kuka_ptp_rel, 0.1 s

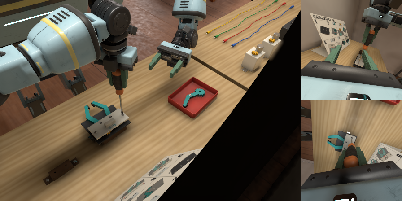R joints 118 -6 -83 92 -88 96 -29, 376 120 211, 0 0 -100, 80 60 0, 29. L joints -11 114 -14 122 -128 -57 15, 394 271 200, 42 -91 0, -91 -42 0, 66. Torso joints 415. Base. Camera 838 -115 688, -53 42 -74, 60 80 2

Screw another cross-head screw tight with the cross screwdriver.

R: PTP_REL {A1 -0.10, A2 -0.05, A3 0.17, A4 -0.07, A5 -0.10, A6 0.12, A7 -11.11}
R: GRIP(0.0)
